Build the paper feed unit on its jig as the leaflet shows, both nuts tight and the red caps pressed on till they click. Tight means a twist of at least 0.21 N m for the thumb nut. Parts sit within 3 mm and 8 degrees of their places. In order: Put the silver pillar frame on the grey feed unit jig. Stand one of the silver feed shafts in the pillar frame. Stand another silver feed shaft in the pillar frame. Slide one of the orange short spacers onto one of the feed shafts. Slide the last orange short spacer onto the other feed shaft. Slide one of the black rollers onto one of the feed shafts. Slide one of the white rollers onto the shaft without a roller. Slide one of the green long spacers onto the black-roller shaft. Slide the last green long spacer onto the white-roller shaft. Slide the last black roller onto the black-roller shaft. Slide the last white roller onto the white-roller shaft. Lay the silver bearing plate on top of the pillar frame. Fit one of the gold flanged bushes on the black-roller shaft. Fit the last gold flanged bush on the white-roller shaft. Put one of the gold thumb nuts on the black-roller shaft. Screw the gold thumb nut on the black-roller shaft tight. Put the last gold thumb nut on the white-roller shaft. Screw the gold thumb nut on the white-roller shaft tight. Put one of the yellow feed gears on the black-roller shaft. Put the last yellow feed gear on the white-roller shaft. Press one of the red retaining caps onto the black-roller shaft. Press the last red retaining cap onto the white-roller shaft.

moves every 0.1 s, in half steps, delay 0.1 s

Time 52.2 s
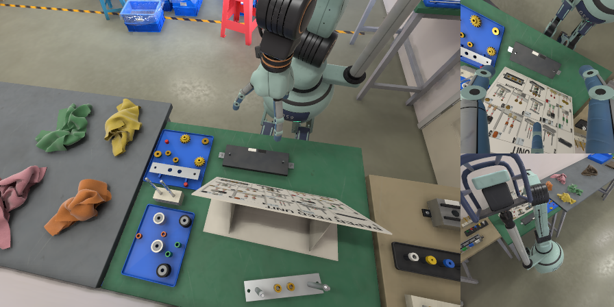C562 R521613336500600500597500476142t500418647i571541647m429541647e568530406

B536488521
B522492513
hold
hold
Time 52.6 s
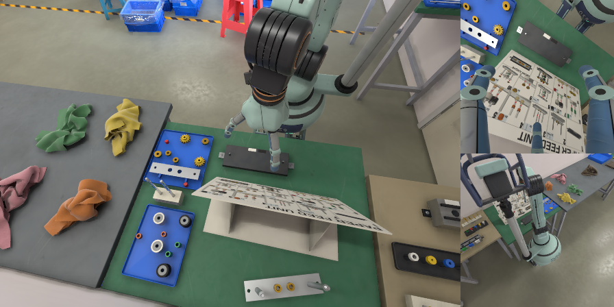C562 R516613317500600500598500483142t500418647i571541647m429541647e559530391

hold
hold
hold
hold
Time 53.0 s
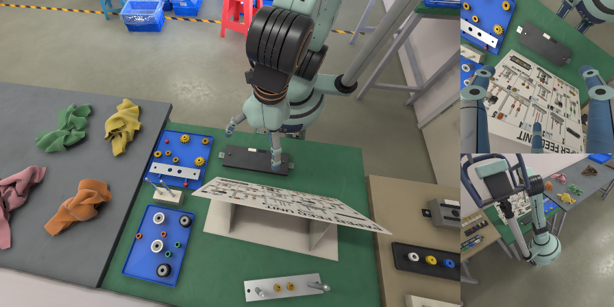C562 R517613318500600500598500483142t500418647i571541647m429541647e559530392

hold
R504496478t500508500i493496500m507496500
R507492449500498500500t500512500i490494500m510494500
R509488423500494500500t500511500i490494500m510495500
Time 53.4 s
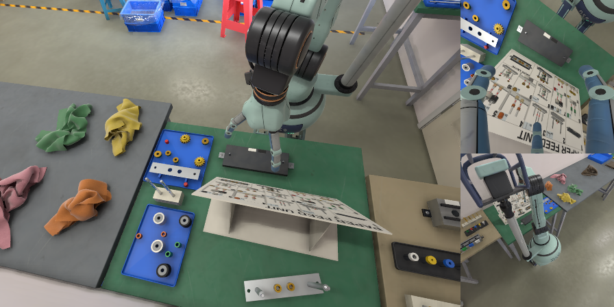C562 R517613317500600500598500483142t500420647i569540647m431540647e558530390

R507482404500494500500t500509499i491495499m509495499
R506476396500492500500t500506500i491495500m509495500
R506474396498492499500t500505500i491495500m509495500
R508474393498492499500t500505500i496498500m504498500
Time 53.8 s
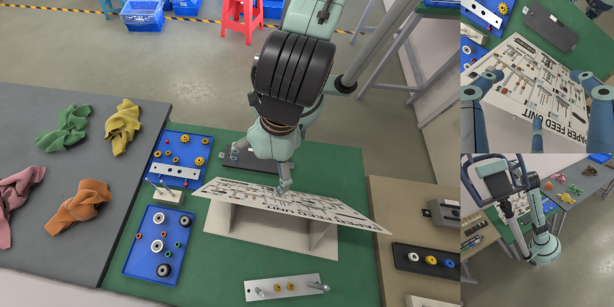C562 R519609297500600501599500487115t500434647i556532647m444533647e552534376

R512476391498490499500t500507500i497498500m503498500
R516482391498490499500t500499500i495497500m505497500
R520492394497490500500t500509501i481489499m519489499
R525512400497490500500t500502500i499500500m501500500
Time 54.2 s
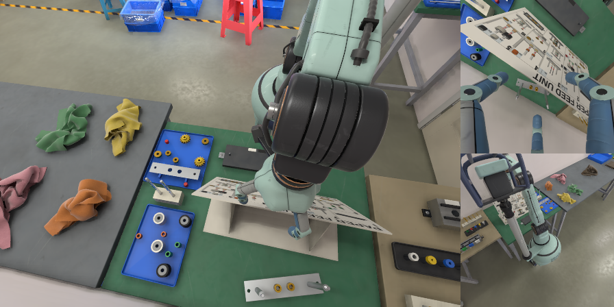C562 R521603274500600501600500494102t500439647i551529647m449529647e546543356

R528534407498490499500t500510500i492496500m508495500
R530554413498490499500t500499499i509505500m491505500
R533568423498492499500
R538578434499492502500
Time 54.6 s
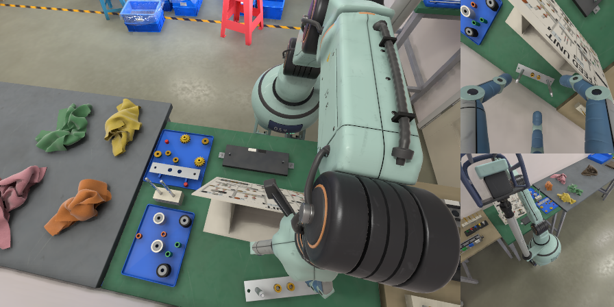C562 R527610253500600501600500502086t500446647i543525647m457525647e545559337

R542582444499492502500
R539582456498494499500
R528578468498494499500i501501500
R518558478
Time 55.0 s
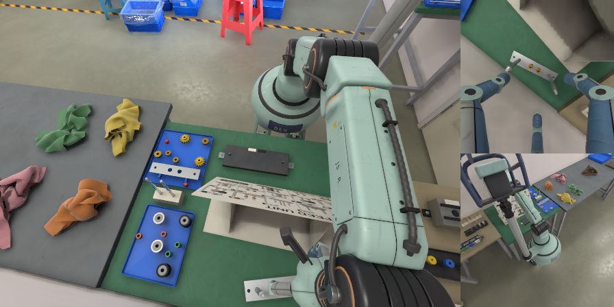C562 R535627241500600501600500507098t500442646i549528647m451529647e548572326

R509536487
R503518495
R501512498
hold
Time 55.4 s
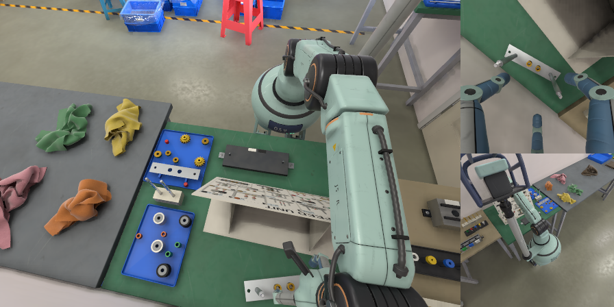C562 R538636238500600501600500509099t500442646i550529647m450529647e549576324

R500502500500498500500
hold
hold
hold
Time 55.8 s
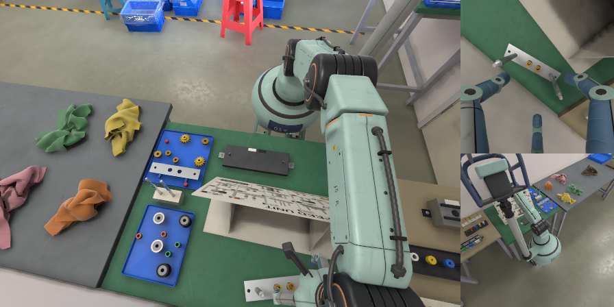C562 R538637237500600500600500510099t500442646i550529647m450529647e549576323

R506524499
R508552499500498500500
R507578497
R503592500
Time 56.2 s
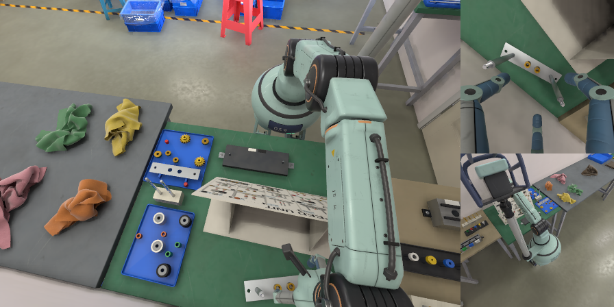C562 R539645237500600500599500511099t500442646i550529647m450529647e549576323

R503600502
R506598502
R506592499
R504584498
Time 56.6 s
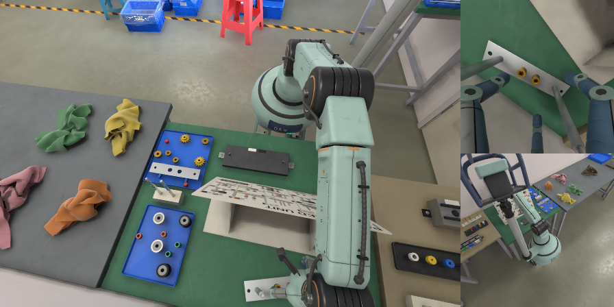C562 R540666237500600501599500511099t500442646i550529647m450529647e549580321

R501562498
R498540499
R498520499
R499506502
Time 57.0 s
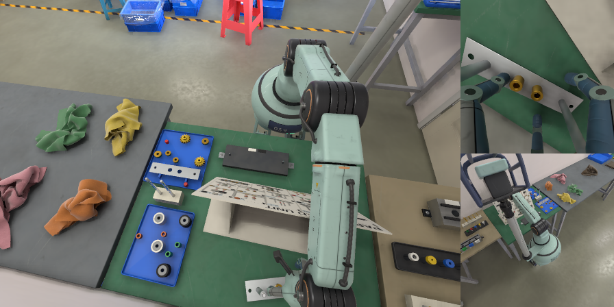C562 R540679237500600501599500511099t500442646i550529647m450529647e549586318

hold
Rt500505500i496498500m504498500
hold
Ri496498500m504498500
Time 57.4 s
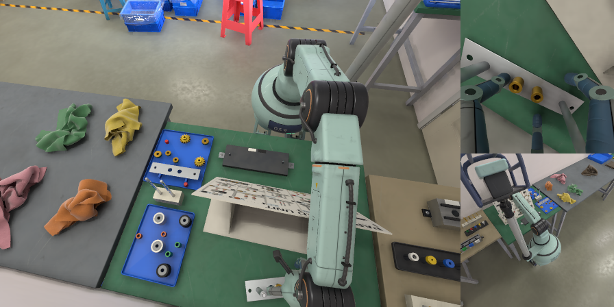C562 R540679237500600500599500511096t500444646i549528647m452528647e549586318

Rt500498500i496497500m504497500
Ri496497500m504497500
Ri496497500m504497500
Ri496498500m504498500
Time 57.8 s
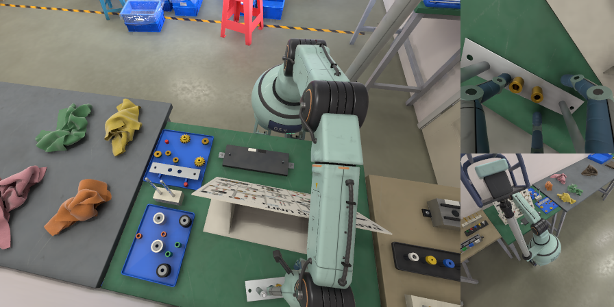C562 R540679237500600500599500511088t500444646i544525647m456525647e549586318

Ri496498500m504498500
Ri496498500m504498500
Ri496498500m504498500
Ri496497500m504498500
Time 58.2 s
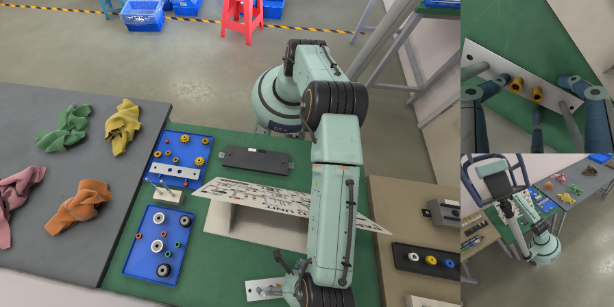C562 R540679237500600500599500511082t500444646i540523647m461523647e549586318

Ri496497500m504497500
Ri495497500m504497500
Ri495498500m504497500
Ri495498500m505498500
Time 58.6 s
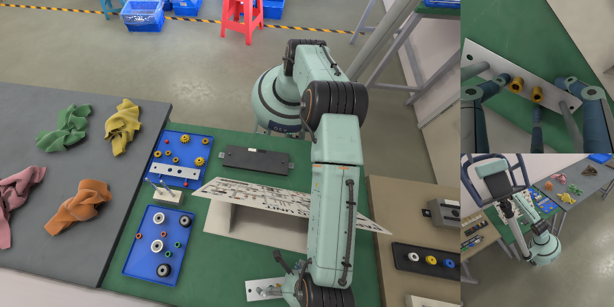C562 R540679237500600500599500511075t500444646i535520647m465520647e549586318

Ri495497500m505498500
Ri495497500m505498500
Ri495497500m505497500
Ri495497500m505497500
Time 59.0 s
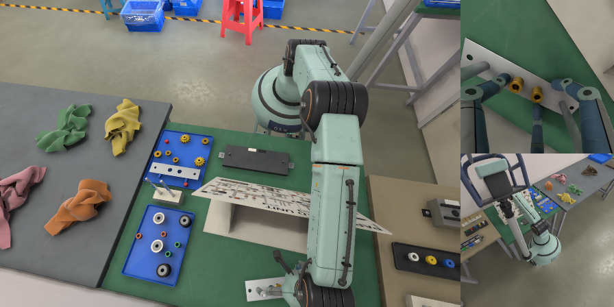C562 R540679237500600500599500511067t500444646i529517647m470517647e549586318

Ri495497500m505497500
Rt500502500i498499499m501499499
Rm502499499
Rt500502500
Rt500502500i499499500
hold
Rt500506500i497498500m504498500
Rt500501500i496498500
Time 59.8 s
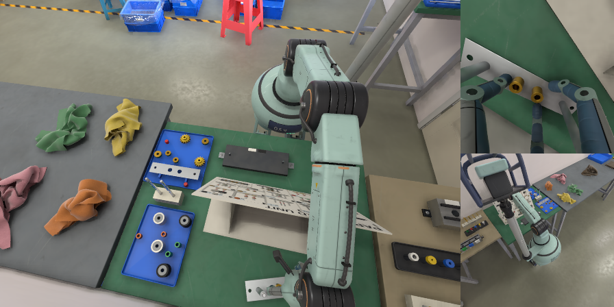C562 R540679237500600500599500511060t500446646i526514646m474515646e549586318

Ri496498500
Ri496498500m504498500
Rt500499500i496498500m504498500
Ri496498500m504498500
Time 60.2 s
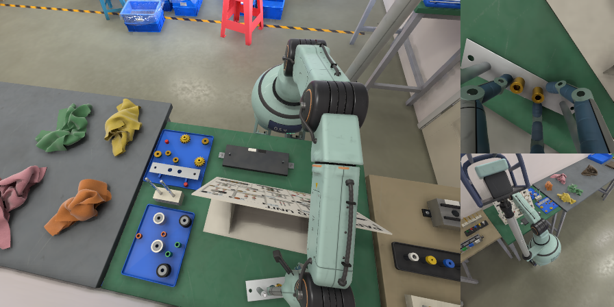C562 R540679237500600500599500511052t500447646i521512646m478513646e549586318

Ri496498500m504498500
Ri496498500m504498500
Ri496498500m504498500
Ri496498500m504498500
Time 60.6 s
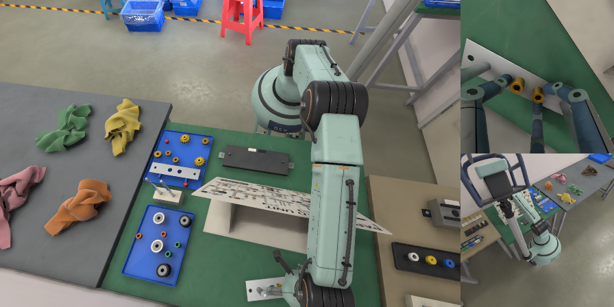C562 R540679237500600500599500511046t500446646i517510646m483510646e549586318

Ri496498500m504497500
Ri501500500m504497500
Rt500502500i499499499m501499499
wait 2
Rt500505500i494497498m505497498
R498500499t500509500i489494495m511494495
R498498499t500514499i484491491m516491491
R498494499i484490491m515491491
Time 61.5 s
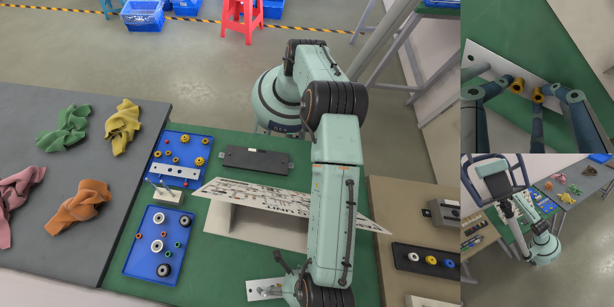C562 R540679237500600500599500511040t500448647i514508646m486508646e549586318

R498476499t500513498
R498452499
R496432502i485491491
R494418505500502500500
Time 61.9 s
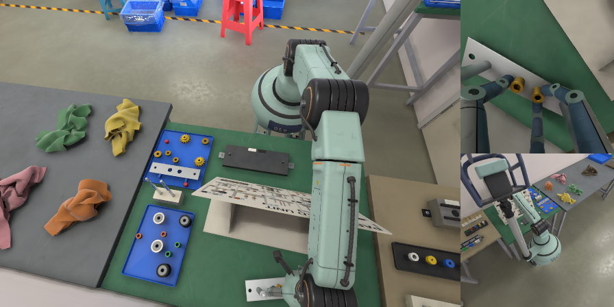C562 R540674237500600500599500511038t500449647i513508646m487508646e549584319

R491406509
R487398511500504500500
R483394513
R481394516500504500500
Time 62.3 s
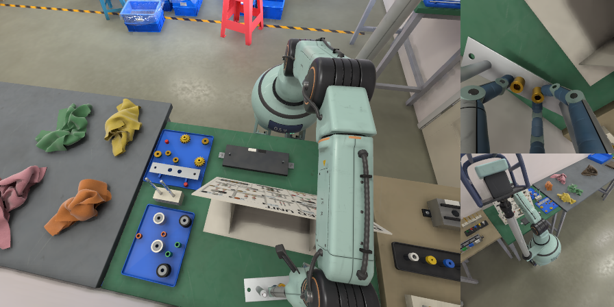C562 R538654239500600500600500509038t500449646i513508646m487508646e548576323

R482398522500504500500
R485402528500504500500
R485402538502504501500
R482402546502504501500
